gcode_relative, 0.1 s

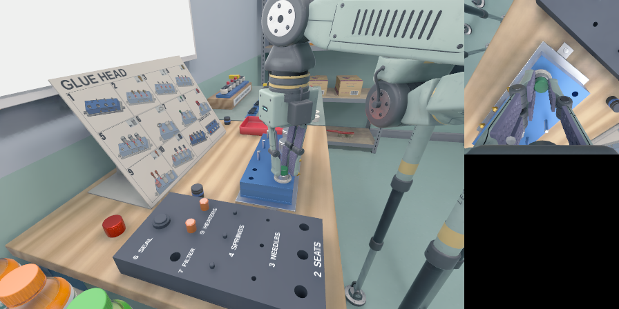R 465 216 46, 0 0 -100, 79 62 0, 18. Base. Camera 434 593 277, 30 -82 -48, -95 -31 -6

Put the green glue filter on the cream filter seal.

G91 G1 X0.0 Y0.0 Z0.0 A0.0 B0.0 C0.0 S31.7
